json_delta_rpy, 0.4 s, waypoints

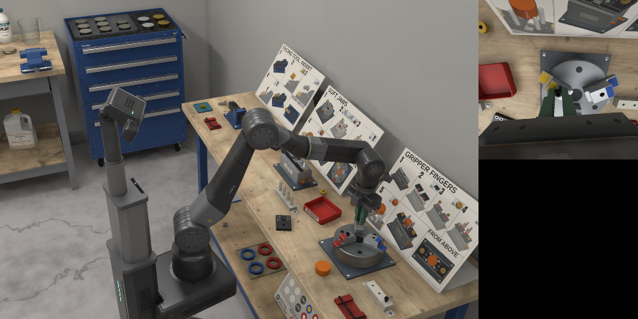R 552 -288 1016, 0 1 -100, -3 -100 -1, 12. Base. Camera -544 -1204 2168, 46 69 -56, 84 -54 1

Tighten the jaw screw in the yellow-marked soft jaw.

{"arm": {"position": {"x": -0.5, "y": -0.1, "z": -0.5}, "rotation": {"roll": -0.2, "pitch": 0.3, "yaw": 53.9}, "grip": 0.25}, "base": {"forward": 0.1, "left": -0.6, "turn_left": 0.0}}
